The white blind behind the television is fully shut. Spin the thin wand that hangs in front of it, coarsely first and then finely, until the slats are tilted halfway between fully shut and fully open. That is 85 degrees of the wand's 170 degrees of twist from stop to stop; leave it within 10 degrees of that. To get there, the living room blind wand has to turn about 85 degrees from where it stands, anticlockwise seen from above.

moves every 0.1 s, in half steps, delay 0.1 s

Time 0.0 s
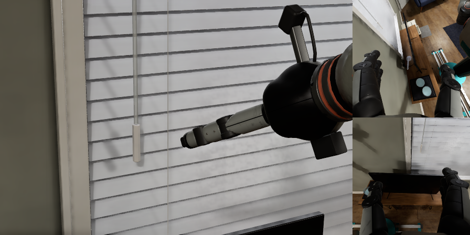C515 R520547414457543579585491551126t500425645i523574647m500574647r477574647e593590360 L379544409569561539522534408126t500576645i523426647m500426647r477426647e310574344

hold
R495504507500502500500t500506500i500494500m500494500r500494500
R490510519503506500500t500511500i500489500m500489500r500489500
R476522540504512502500t500511500i500489500m500489500r500489500
R461534566505518503500t500509499i500490499m500490499r500490499
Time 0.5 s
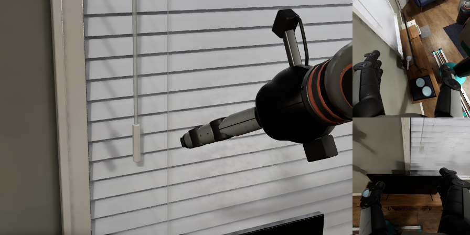C515 R518548417460542581587491548116t500432646i523565647m500565647r477565647e593589360 L379544409569561539522534408126t500576645i523426647m500426647r477426647e310574344

R453540581507520502500t500507499i500489499m500489499r500489499
R451542585507522502500t500506500i500489500m500489500r500489500
R453542584507522502500t500506500i500488500m500488500r500488500
R453540581510522502500t500507500i500487500m500487500r500487500
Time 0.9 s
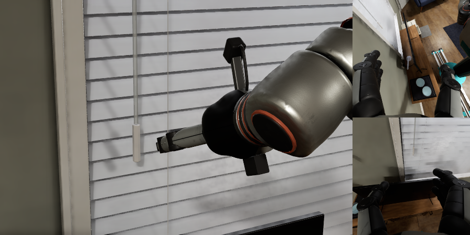C515 R509557435473538588594490533095t500440645i523553647m500553647r477553647e592582364 L379544409569561539522534408126t500576645i523426647m500426647r477426647e310574344

R453542581510524502500t500508500i500488500m500488500r500488500
R453542584508524504500t500509500i500488500m500488500r500488500
R452540587508522504500t500510499i500488500m500488500r500488500
R452540587510522502500t500510500i500488500m500488500r500488500
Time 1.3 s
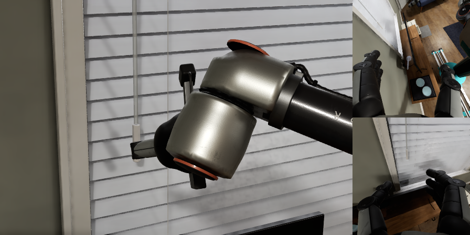C515 R499566454489532594598491515073t500448645i523539647m500539647r477539647e585563371 L379544409568561539522534408126t500576645i523426647m500426647r477426647e310574344

R454540585510522502500t500511500i500488500m500488500r500488500
R452538587508522504500t500511500i500489500m500489500r500489500
R454538588508522504500t500511500i500495500m500495500r500495500
R454540588508522501500t500512500i500496500m500496500r500496500e394460607
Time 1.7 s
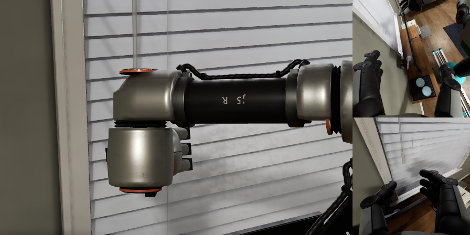C515 R489575473505527596600492497048t500460645i523525647m500525647r477525647e565540387 L379544409568561539522534408126t500576645i523426647m500426647r477426647e310574344

R455538590510522502500t500512500e406496618
R457538593508522504500t500512500e414524619
R457538593508522504500t500506498i500496499m500496499r500496499e420542613
R459536591510522502500t500502500i500499500m500499500r500499500e419544599
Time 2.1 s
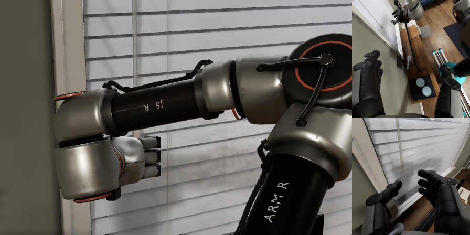C515 R479583493521522595598494480033t500472645i523523647m500523647r477523647e543537412 L379544409568562539522534408126t500576645i523426647m500426647r477426647e310574344

R462532592510522502500t500504499i500499500m500499500r500499500e417546585
R463528593510522502500t500511497i500496499m500496499r500496499e415546573
R469526591507520502500t500502500i500501500m500501500r500501500e425550563
R478520583507518502500e433544548
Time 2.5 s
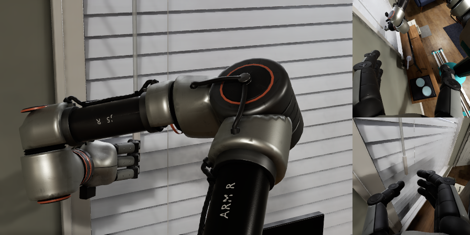C515 R472590514537517591593498463024t500478644i523520646m500520646r477520646e524547431 L379544409568561539522534408126t500576645i523426647m500426647r477426647e310574344

R488512564506514501500e448530531
R492504540504508502500t500498501e466516515
R497500518
R499498506502500499500
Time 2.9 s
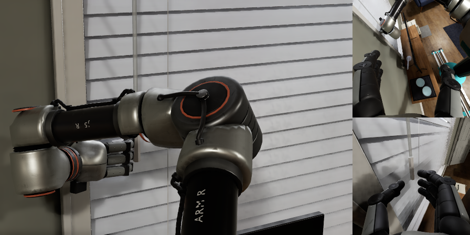C515 R469592526545514588589500454028t500476645i523522646m500522646r477522646e513554439 L379544410569561539522534408126t500576645i523426647m500426647r477426647e310574344

hold
R501500502500500500500
hold
R504500505
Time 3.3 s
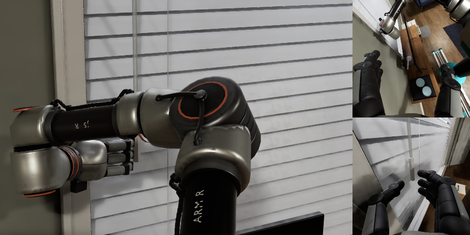C515 R469592526545514588589500454029t500476645i523522646m500522646r477522646e512554439 L379544409569561539522534408126t500576645i523426647m500426647r477426647e310574344

R507500512
R515500521
R521500532
R524500538
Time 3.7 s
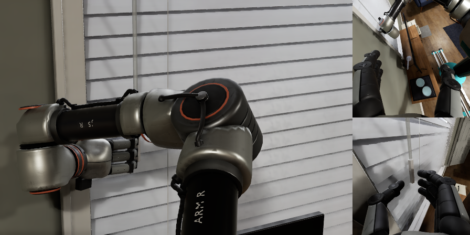C515 R472592530545514588589500454029t500476645i523522646m500522646r477522646e513555439 L379544409569561539522534408126t500576645i523426647m500426647r477426647e310574344

R525500539
R522502545
R515504537
R512500524
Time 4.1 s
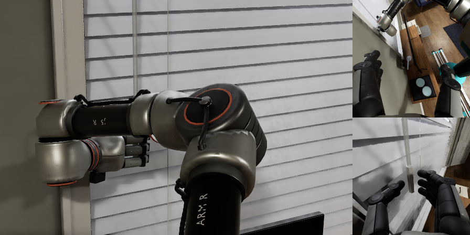C515 R477592539545514588589500454028t500476645i523522646m500522646r477522646e514557440 L379544410569561539522534408126t500576645i523426647m500426647r477426647e310574344

R509498511
R504498505
hold
hold
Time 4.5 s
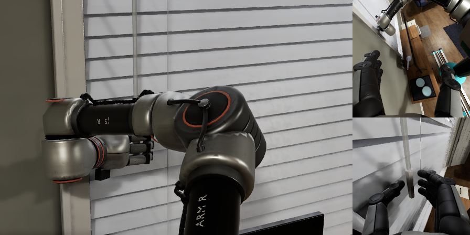C515 R478592541545514588589500454028t500476645i523522646m500522646r477522646e514558440 L379544409569561539522534408126t500576645i523426647m500426647r477426647e310574344

R500500500
hold
hold
hold
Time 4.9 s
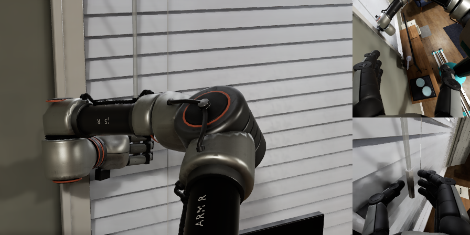C515 R478592541545514588589500454028t500476645i523522646m500522646r477522646e514558440 L379544409569561539522534408126t500576645i523426647m500426647r477426647e310574344

R500500500
hold
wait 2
Rt500505500i500496500m500496500r500496500
hold
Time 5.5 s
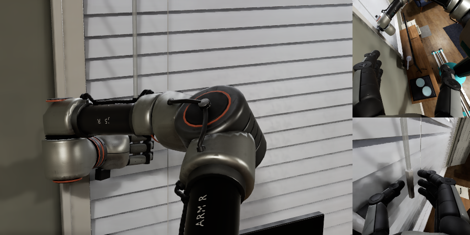C515 R478592541545514588589500454028t500476645i523522646m500522646r477522646e514558440 L379544409569561539522534408126t500576645i523426647m500426647r477426647e310574344

Ri500496500m500496500r500496500
Rt500505500i500496500m500496500r500496500
Rt500505500i500496500m500496500r500496500
Ri500496500m500496500r500496500
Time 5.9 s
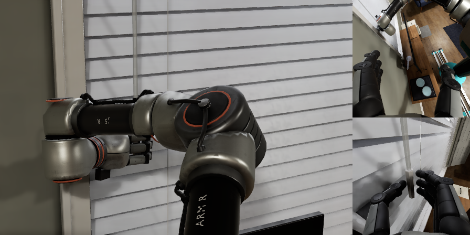C515 R478592541545514588589500454019t500481645i523518646m500518646r477518646e514558440 L379544409569561539522534408126t500576645i523426647m500426647r477426647e310574344

Rt500499500i500496500m500496500r500496500
Rt500499500i500496500m500496500r500496500
Ri500496500m500496500r500496500
Ri500496500m500495500r500501500
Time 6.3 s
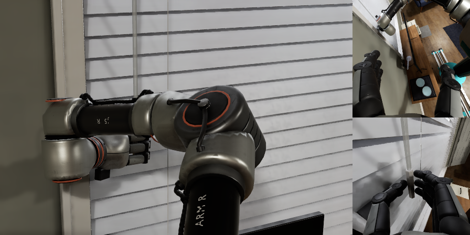C515 R478592541545514588589500454014t500482645i523514646m500514646r477514646e514558440 L379544409569561539522534408126t500576645i523426647m500426647r477426647e310574344

Ri500495500m500501500
Rt500502499i500500499m500499500r500499500
Rt500511496i500496498m500495498r500494498
Rt500520492i500491496m500489496r500489497
Rt500524488i500487495m500486494r500487495
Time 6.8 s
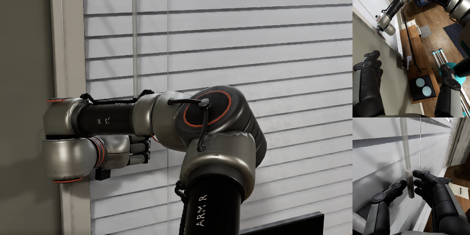C515 R478592541545514588589500454013t500482645i523512646m500512647r477513646e514558440 L379544409569561539522534408126t500576645i523426647m500426647r477426647e310574344

Rt500522489
Rt500522489r500487495
hold
hold
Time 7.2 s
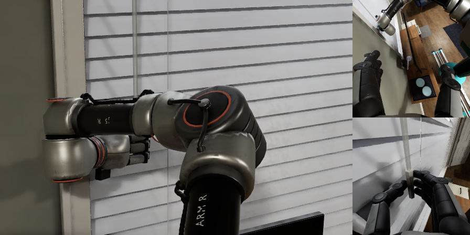C515 R478592541545514588589500454010t500484644i523511646m500512646r477512646e514558440 L379544409569561539522534408126t500576645i523426647m500426647r477426647e310574344

R500500497501498502500
R502500499501492502500
R502500499500482500500e543504493
R503500497500470500500
R506500498500464500500
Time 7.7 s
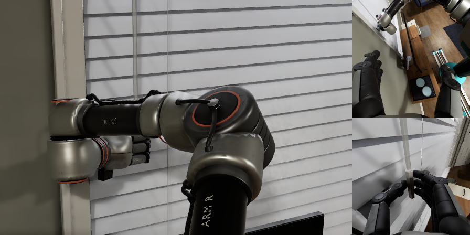C515 R478592541539514591592500461010t500484644i523511646m500512646r477512646e519558440 L379544409569561539522534408126t500576645i523426647m500426647r477426647e310574344

R506500498500462500500
R506500498500462500500
R506500498500462500500
R506500498501462502500
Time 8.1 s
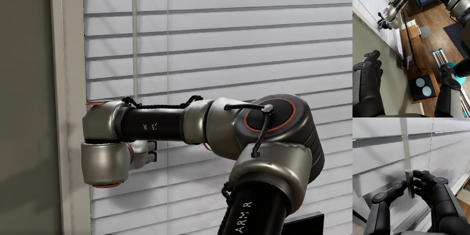C515 R479592541513514598599500487010t500484644i523510646m500512646r477512646e535560435 L379544409569561539522534408126t500576645i523426647m500426647r477426647e310574344

R504500499501462502500
R504500499500462500500
R507500499500462500500
R506500501500462500500
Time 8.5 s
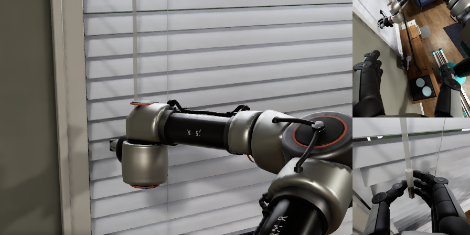C515 R479592541484514598599500516010t500484644i523510646m500512646r477512646e548564430 L379544409569561539522534408126t500576645i523426647m500426647r477426647e310574344

R506500501500462500500
R506502501500462500500
R504502502501462502500
R504500502501466502500
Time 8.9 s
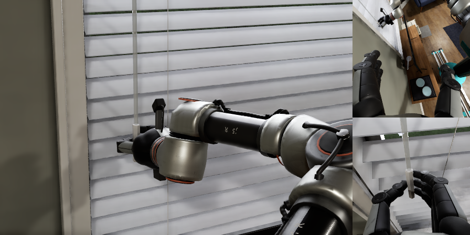C515 R479592542457515589590500543010t500484644i523510646m500512646r477512646e554564426 L379544409569561539522534408126t500576645i523426647m500426647r477426647e310574344

R504500502500470500500
R506500501500476500500
R504500499500484500500
hold
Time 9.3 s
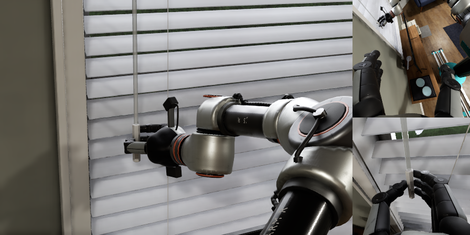C515 R479592542438514577578500563010t500484644i523510646m500512646r477512646e549557425 L379544409569561539522534408126t500576645i523426647m500426647r477426647e310574344

hold
R503500497500500500500
hold
hold
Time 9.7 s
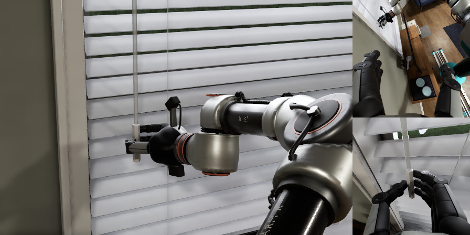C515 R479592542435514575576500565010t500484644i523510646m500512646r477512646e548557425 L379544409569561539522534408126t500576645i523426647m500426647r477426647e310574344

Rt500521490i500488494m500486494r500486494
R503500497500498500500
R502500499500496500500
R503500500501490502500
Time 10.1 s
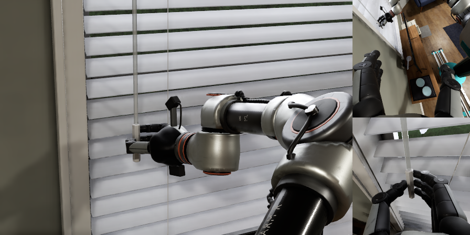C515 R479592542434515574575500566009t500484644i523510646m500512646r477512646e548556425 L379544410569561539522534408126t500576645i523426647m500426647r477426647e310574344

R504500499501486502500
R504500499498486501500
R503500500500486500500
R503500500501484502500
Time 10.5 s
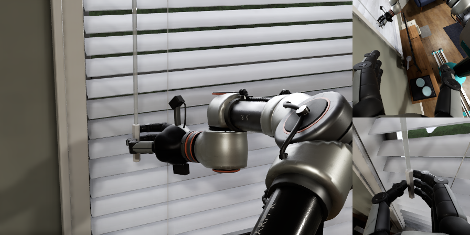C515 R479592542427515567568500574009t500484644i523510646m500512646r477512646e546557427 L379544410569561539522534408126t500576645i523426647m500426647r477426647e310574344

R504500499501484502500
R504500499500486500500
R504500499500488500500
R504500499500492500500
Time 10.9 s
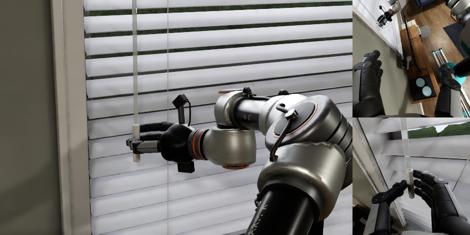C515 R480592542420514558559500581009t500484644i523510646m500512646r477512646e544558430 L379544410569561539522534408126t500576645i523426647m500426647r477426647e310574344

hold
hold
R502500499500500500500
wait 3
Rt500517493i500489496m500488495r500488495
Rt500507497i500495498m500495498r500495498
Rt500499500i500501500m500501500r500501500
Rt500499500r500501500
Rt500499500i500502500m500502500r500502500
Rt500498500i500502500m500502500r500502500
